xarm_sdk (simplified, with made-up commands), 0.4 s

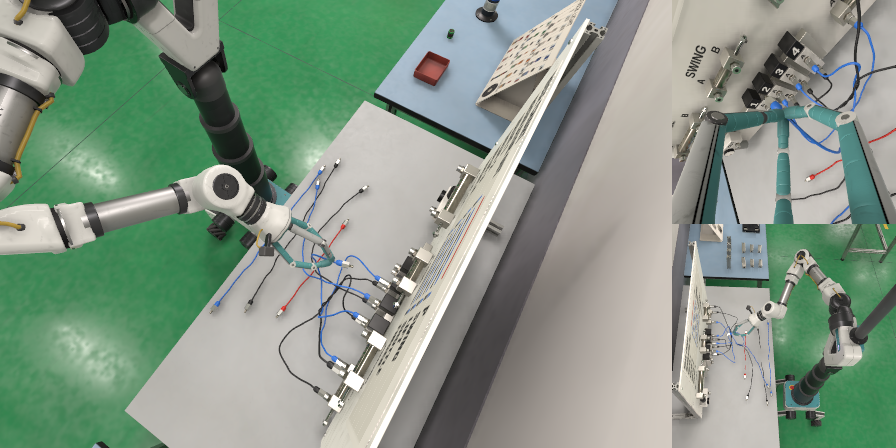R 567 -202 276, 71 21 -67, -64 -19 -74, 0, tips 0 -5 197, 6 2 198, -6 2 198. Base. Camera 709 -396 1038, -22 33 -92, 81 59 2
arm.set_servo_cartesian([567.1, -201.9, 275.6, -132.0, -0.3, -73.6])
arm.set_gripper_position(0)
arm.move_thumb(0.0, -4.5, 196.8)
arm.move_index(5.9, 1.6, 197.7)
arm.move_middle(-5.8, 2.3, 197.8)
base.move(0.0, 0.0, 0.0)

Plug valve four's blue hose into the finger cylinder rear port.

arm.set_servo_cartesian([605.2, -253.6, 288.3, -131.7, -0.4, -85.5])
arm.set_gripper_position(80)
arm.move_thumb(0.0, 9.4, 191.1)
arm.move_index(-14.6, -8.3, 188.4)
arm.move_middle(14.7, -8.3, 188.3)
base.move(0.1, 0.0, 0.0)
